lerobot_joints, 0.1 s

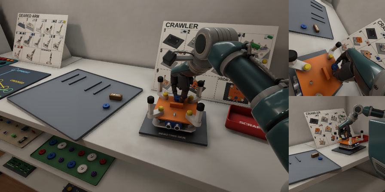R joints 88 31 -75 87 91 -68 -7, 594 17 79, 0 -1 -100, 47 88 -1, 10, tips 14 28 124, 16 64 125, 6 44 71, -10 40 64, -21 39 57. Torso joints 552. Camera 171 -230 377, 62 59 -53, 68 -73 -1
{"j1.pos": 88.2, "j2.pos": 30.8, "j3.pos": -74.6, "j4.pos": 86.7, "j5.pos": 91.4, "j6.pos": -68.0, "j7.pos": -7.0, "grip.pos": 11, "thumb_x.pos": 13.7, "thumb_y.pos": 28.4, "thumb_z.pos": 123.7, "index_x.pos": 15.7, "index_y.pos": 63.6, "index_z.pos": 124.8, "middle_x.pos": 6.5, "middle_y.pos": 43.7, "middle_z.pos": 71.4, "ring_x.pos": -9.8, "ring_y.pos": 40.0, "ring_z.pos": 63.7, "little_x.pos": -20.9, "little_y.pos": 39.0, "little_z.pos": 56.7, "t1.pos": 552.1}

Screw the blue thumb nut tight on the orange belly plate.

{"j1.pos": 90.5, "j2.pos": 31.6, "j3.pos": -78.2, "j4.pos": 95.6, "j5.pos": 73.7, "j6.pos": -69.3, "j7.pos": 29.0, "grip.pos": 0, "thumb_x.pos": 16.7, "thumb_y.pos": 42.4, "thumb_z.pos": 120.7, "index_x.pos": 17.7, "index_y.pos": 50.6, "index_z.pos": 120.8, "middle_x.pos": 6.5, "middle_y.pos": 43.7, "middle_z.pos": 68.4, "ring_x.pos": -9.9, "ring_y.pos": 40.0, "ring_z.pos": 60.8, "little_x.pos": -19.9, "little_y.pos": 39.0, "little_z.pos": 54.7, "t1.pos": 551.1}
